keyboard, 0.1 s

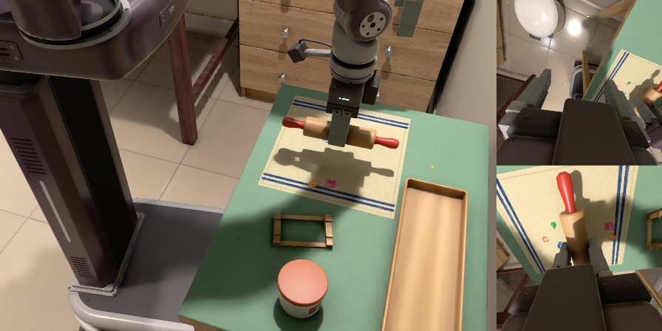R 153 586 613, -1 100 -1, -28 -1 -96, 34. L 289 498 832, 0 100 0, -16 0 -99, 94. Base. Camera 651, 0 74 67, 100 0 0

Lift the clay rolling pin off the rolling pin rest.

R> d3 f4 w6 e1 x6
